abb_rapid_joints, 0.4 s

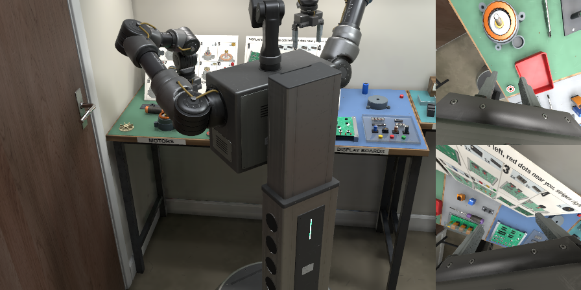R joints -18 140 19 106 -67 43 132, 441 -454 283, 0 0 -100, 0 -100 0, 110. L joints 112 8 -111 99 -69 19 14, 508 68 101, 1 0 -100, 25 -97 0, 46. Torso joints 656. Base. Camera -1075 784 962, 76 -40 -51, -49 -87 -4
T_ROB_R: MoveAbsJ [-18.0,140.3,19.0,105.8,-66.7,42.7,132.0], vmax, fine, tool0;
T_ROB_R: g_MoveTo 110.0;
T_ROB_L: MoveAbsJ [112.0,7.9,-111.4,98.5,-69.1,18.6,14.3], vmax, fine, tool0;
T_ROB_L: g_MoveTo 46.0;
Set_torso [655.8];
Set_base [0.0,0.0,0.0];

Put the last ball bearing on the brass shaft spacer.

T_ROB_R: MoveAbsJ [-18.1,140.4,19.0,105.8,-66.6,42.7,132.1], vmax, fine, tool0;
T_ROB_L: MoveAbsJ [107.8,1.4,-108.8,108.4,-67.4,11.2,24.1], vmax, fine, tool0;
